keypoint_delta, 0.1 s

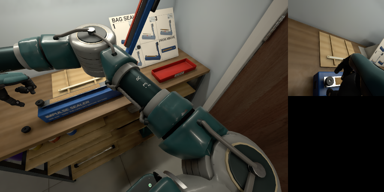R -428 329 272, -1 100 0, 5 0 100, 26, tips 16 18 124, 15 76 126, 6 43 74, -10 40 66, -22 39 60. Base. Camera 470, 0 76 64, 100 0 0

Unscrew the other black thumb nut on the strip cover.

R509504510497500496504501505t500500500i500499500m500500500r500500500l500500500 B500500500
